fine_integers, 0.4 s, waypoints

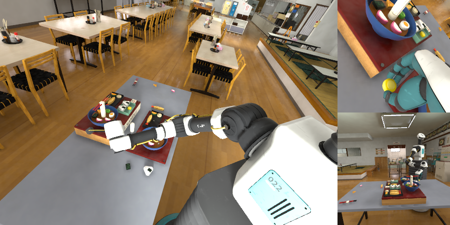R 319 -582 894, 0 -1 -100, -23 -97 1, 20, tips 16 30 124, 24 66 125, 7 65 125, -10 43 56, -22 42 51. Base. Camera 389 -2 1602, -42 -64 -64, -89 41 17
31894,-58234,89373,31147,-3690,-5,2044,1559,2991,12432,2375,6588,12546,660,6482,12529,-1003,4311,5565,-2206,4211,5065,0,0,0

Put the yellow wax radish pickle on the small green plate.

31765,-58269,89388,31152,-3694,23,598,1668,4556,11973,2243,5737,12328,629,5680,12229,-1035,4252,5583,-2138,4125,5104,-118,97,-1926
